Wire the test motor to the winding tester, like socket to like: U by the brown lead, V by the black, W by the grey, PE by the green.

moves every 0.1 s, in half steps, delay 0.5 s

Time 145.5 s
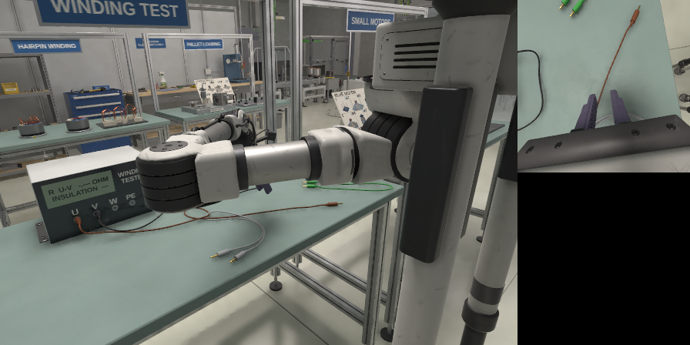C520 R504591461532591528566500425025e471538355

R606520519500538500500
R598532519500534498500
R577540515500526498500
R551536510500518500500e512516551
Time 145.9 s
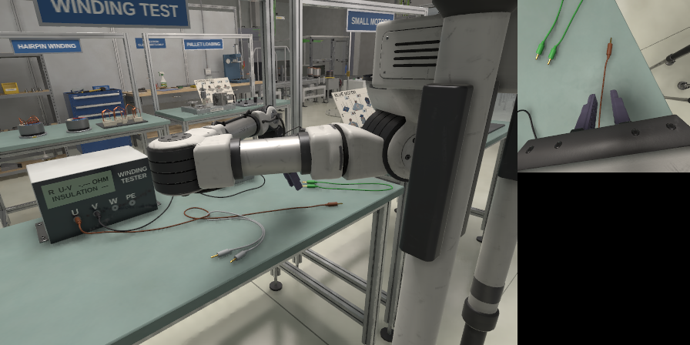C520 R527591465539590518542499409025e468539371

R526522503e507504526
R508508502502502500500
hold
hold
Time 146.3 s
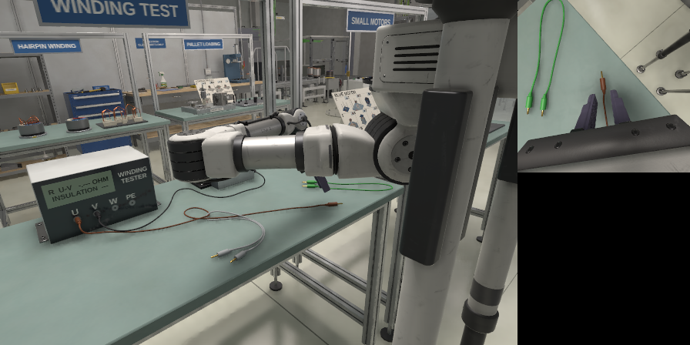C520 R549596469542590507517499401025e470542391

R500516502
R500532502
R498538500
R498534500
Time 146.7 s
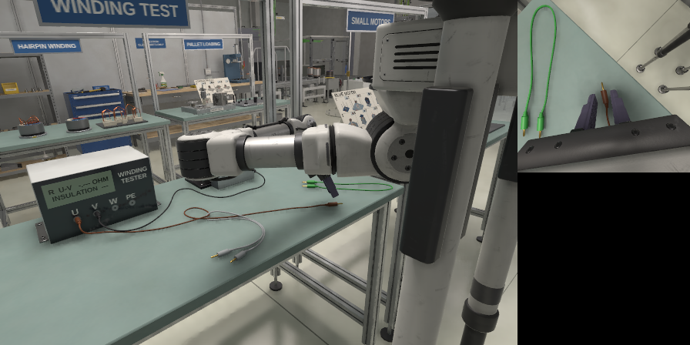C520 R554600470542590505511500401025e472544398

R500526500
R502518500
R500510500
hold
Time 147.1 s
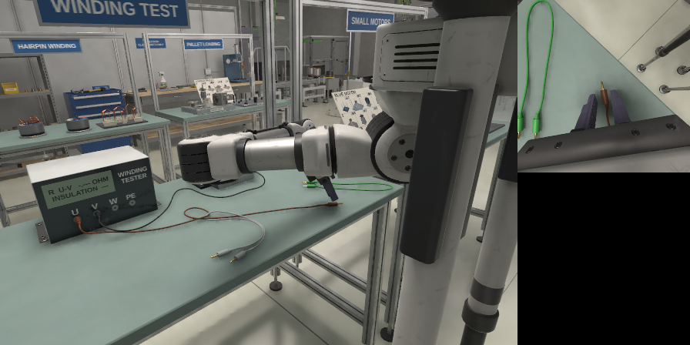C520 R554605470543590505511500401025e472546398

hold
R500500500500500500475
hold
hold
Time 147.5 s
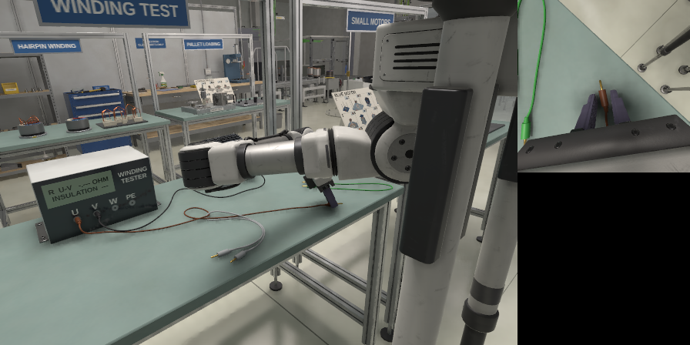C520 R554609470543590505511500401025e473549398

hold
hold
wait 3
R497472504500498500500e498478502
R490444508500492500500
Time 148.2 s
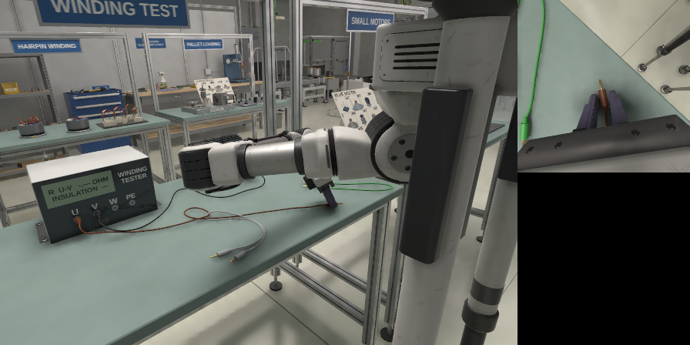C520 R553610470543590505511500401013e473549398

R473424521500474500500
R457426534498454500500
R447444545500442500500e491462474
R442468546500436500500e493468474
R440486545500434500500e496474481
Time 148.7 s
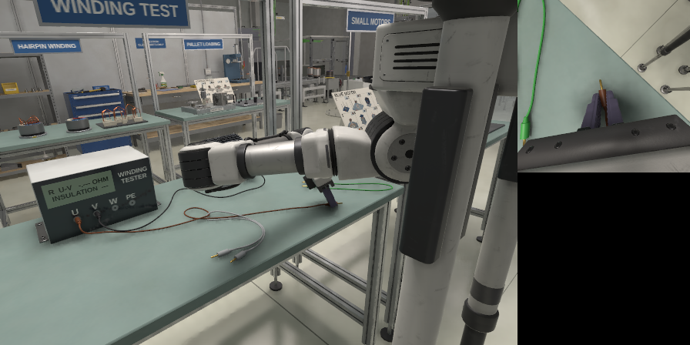C520 R553608470543590505512500401012e472548398

R440496545502434500500e495476483
R440500545502436500500
R439498543500436500500
R439500541500434500500
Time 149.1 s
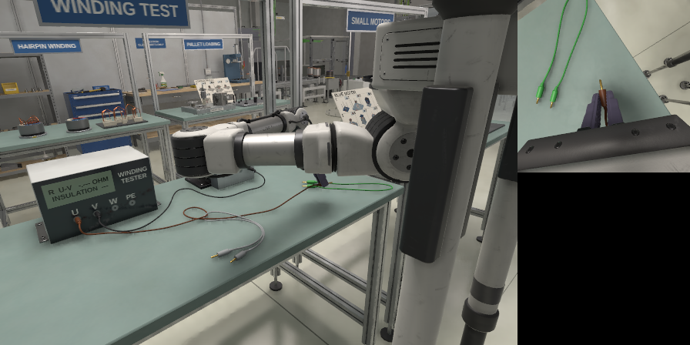C520 R545594477539591516539499408012e471540394

R439502541500434502500e500482508
R439502539500434502500e504478519
R437500539500434500500e507484526
R437500539502434500500e506490523
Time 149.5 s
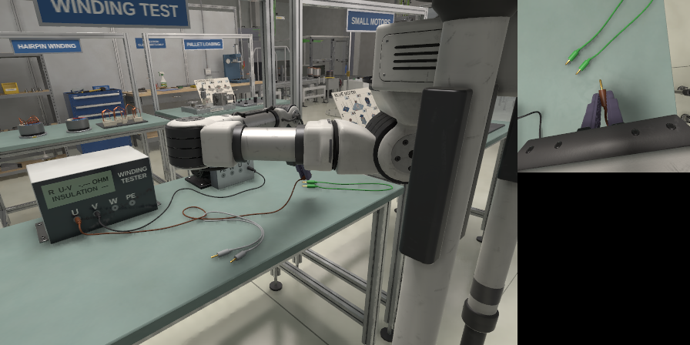C520 R533592486528590533577500436012e470535391

R437502539502434500500e510492534
R438502537500434502500
R438500537500434500500
R433506542500436500500
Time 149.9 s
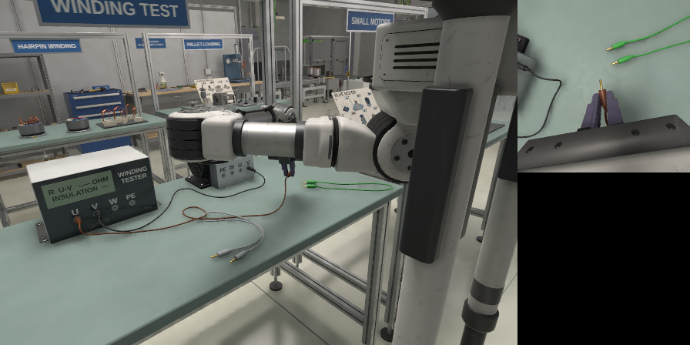C520 R520592495509591541598500478012e470532393

R426514547500440500500e518506552
R427528551500460502500e518508546
R435534551500480502500
R450526545
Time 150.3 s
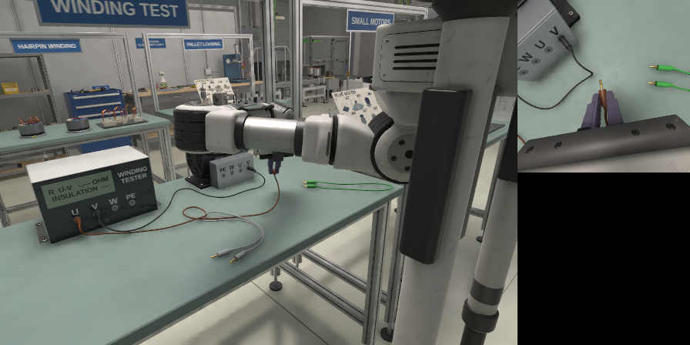C520 R506593503489591541597500526012e472530400

R465512536
R484504521502502500500
R495500507
hold
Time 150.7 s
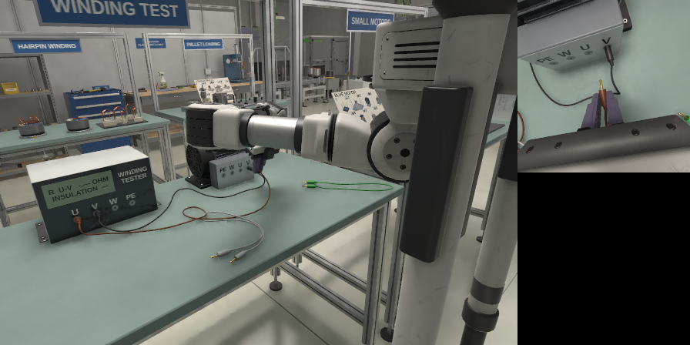C520 R492596512474591533579500562012e476531410

hold
R498500502
R495500503498500498500
R495500503
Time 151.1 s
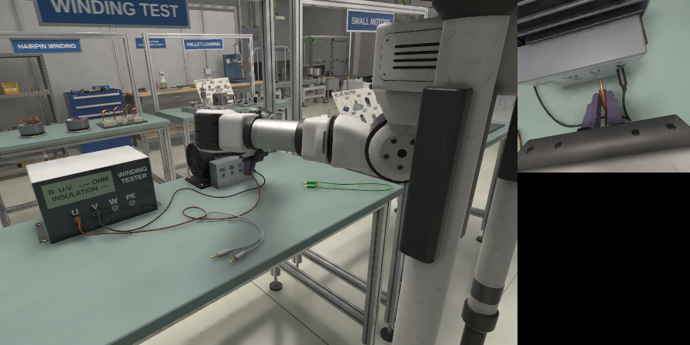C520 R484599519473591532577501564012e478535414

R495500505500500500500
R492500509
R489500512
R489500514
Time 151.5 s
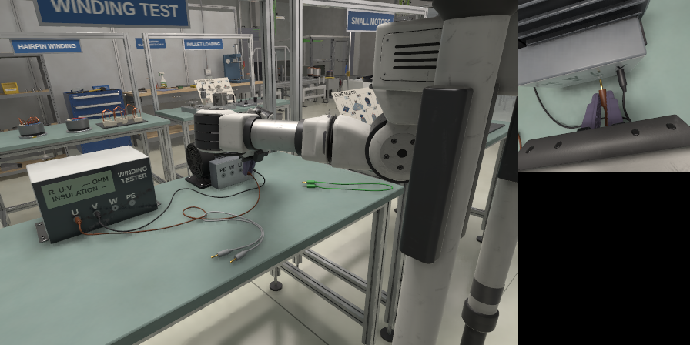C520 R484599519473591532577500564012e478535414

R487500516e506496513
R486500518
R486500518
R487500516
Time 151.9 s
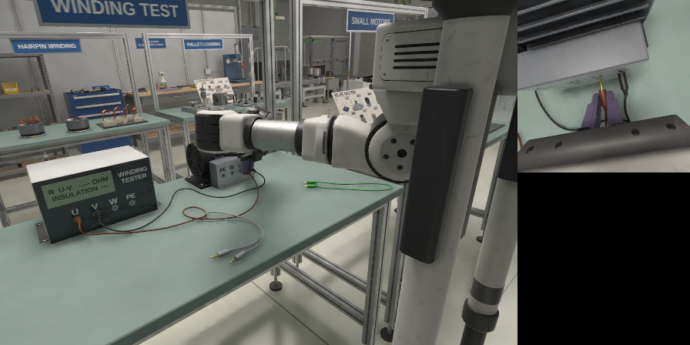C520 R482599521473591532577500564012e478535415

R487500516
hold
hold
R497500504
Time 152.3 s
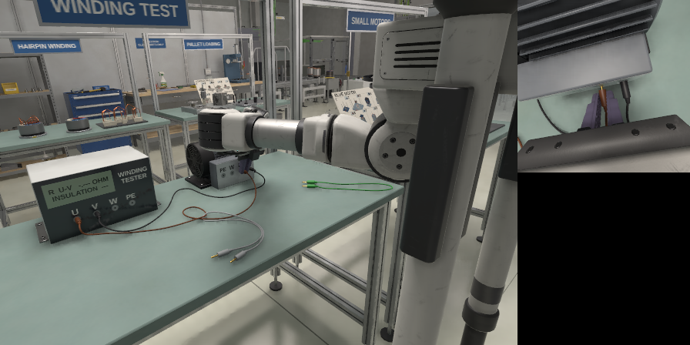C520 R480599523474591531577500564012e479535417

R500500498
R502500498
hold
hold
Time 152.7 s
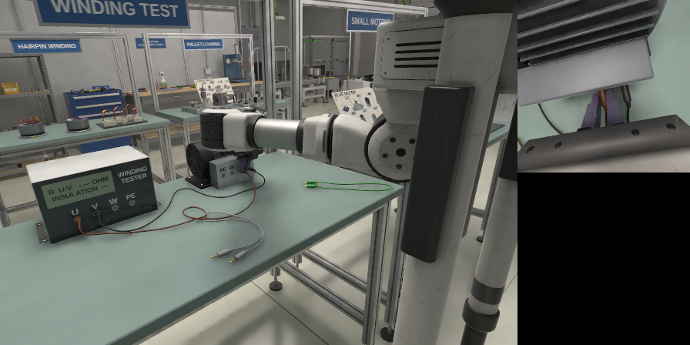C520 R479599524474592531577501564012e480535419

R500498498500500500513
R500498500
hold
hold
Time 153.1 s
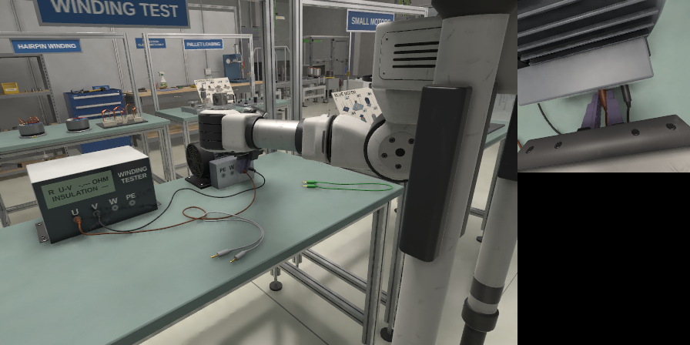C520 R479599524473591532577500564012e479535418

hold
hold
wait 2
R508478491
R513456476500498500500e491468482
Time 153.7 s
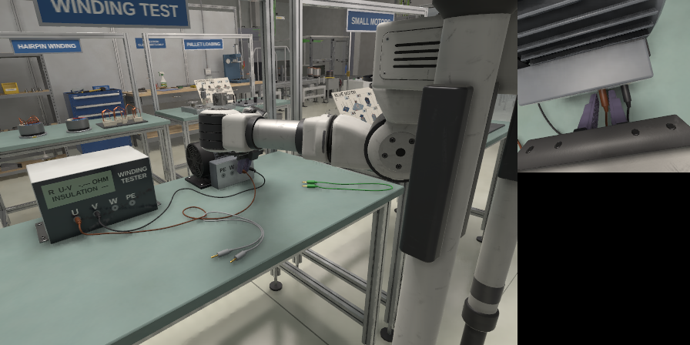C520 R479599524473591532577500563024e479535418

R511450445500486500500
R502464417500474500500
R497482402500466500500
R491496397498462500500e476486434
R490504394498460500500e480488437
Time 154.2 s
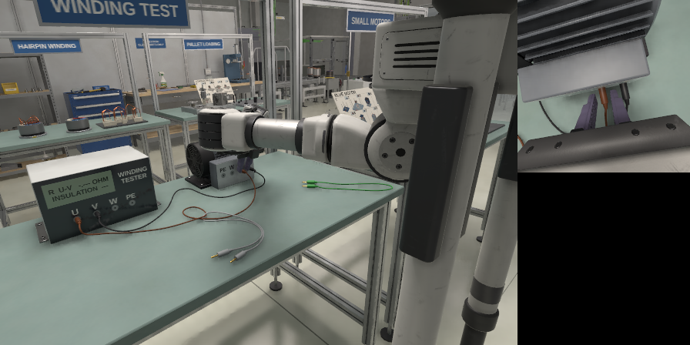C520 R480596523473591532577500564025e479535417

R490506394498460500500e482490435
R490506394498460500500e484492434
R490504394498460500500e488494437
R490502394500460500500e491490433
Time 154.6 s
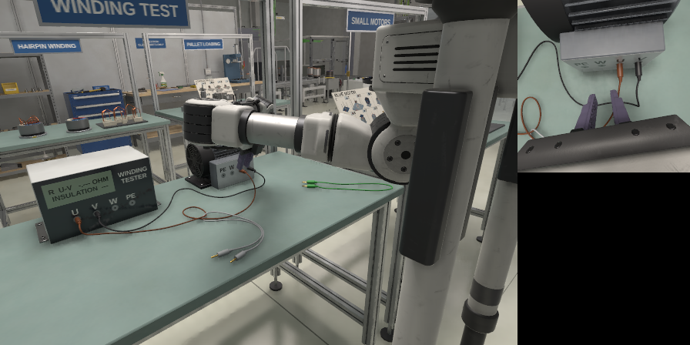C520 R481590506467591527564500577025e475529407

R490502394500462500500
R490504394498462500500
R492504395498460498500
R492504395498460498500e500496427
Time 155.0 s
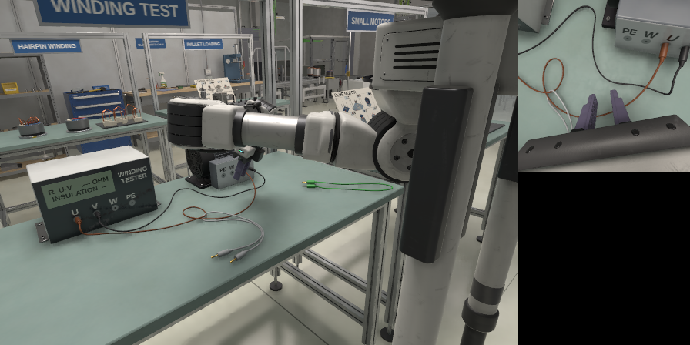C520 R479590484461591516540500592025e471526393

R492504395498460500500e503494429
R492504393498460500500e508498428
R494504395500460500500e511500423
R494504395500460500500e516498419
